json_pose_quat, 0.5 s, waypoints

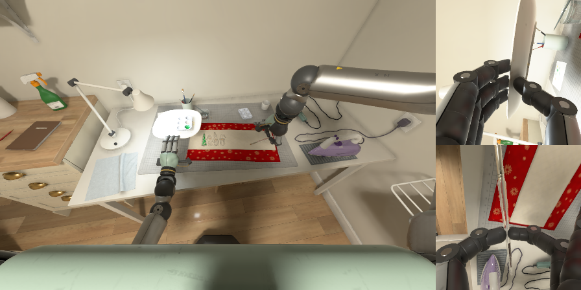R 565 -233 981, 22 -1 -98, 91 35 20, 1, tips 0 -12 129, 23 92 138, 0 7 130, -23 91 138. L 568 209 969, 99 0 17, 17 1 -99, 0, tips 0 15 142, 23 -3 146, 0 -2 146, -23 -1 147. Base. Head 0 52. Camera 129 3 1487, 61 0 -79, 0 -100 0
{"right": {"position": [0.565, -0.233, 0.981], "rotation": [0.092, 0.565, 0.818, 0.060], "gripper": 0.001, "thumb": [0.000, -0.012, 0.129], "index": [0.023, 0.092, 0.138], "middle": [0.000, 0.007, 0.130], "ring": [-0.023, 0.091, 0.138]}, "left": {"position": [0.568, 0.209, 0.969], "rotation": [0.542, -0.457, 0.457, -0.538], "gripper": 0.000, "thumb": [0.000, 0.015, 0.142], "index": [0.023, -0.003, 0.146], "middle": [0.000, -0.002, 0.146], "ring": [-0.023, -0.001, 0.147]}, "base": [0.000, 0.000, 0.000], "head": [0.000, 0.907]}

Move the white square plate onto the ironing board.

{"right": {"position": [0.565, -0.235, 0.981], "rotation": [0.091, 0.565, 0.818, 0.061], "gripper": 0.000, "thumb": [0.000, -0.009, 0.128], "middle": [0.000, 0.002, 0.128], "ring": [-0.023, 0.091, 0.139]}, "left": {"position": [0.569, 0.207, 0.970], "rotation": [0.546, -0.452, 0.453, -0.541], "thumb": [0.000, 0.003, 0.139], "index": [0.023, 0.012, 0.137], "middle": [0.000, 0.011, 0.139], "ring": [-0.023, 0.018, 0.135]}, "base": [0.004, -0.047, -0.156], "head": [-0.002, 0.907]}
